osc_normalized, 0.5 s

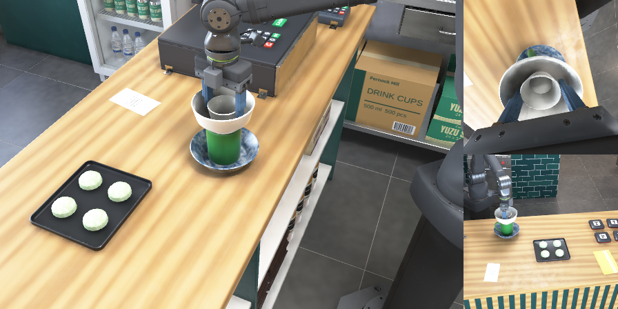R 536 -255 142, 0 0 -100, -57 82 0, 71. Camera 791 494 729, -25 -69 -67, -94 35 -1

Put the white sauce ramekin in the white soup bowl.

[0.008, -0.005, -0.033, 0.000, 0.000, 0.000, -0.24]
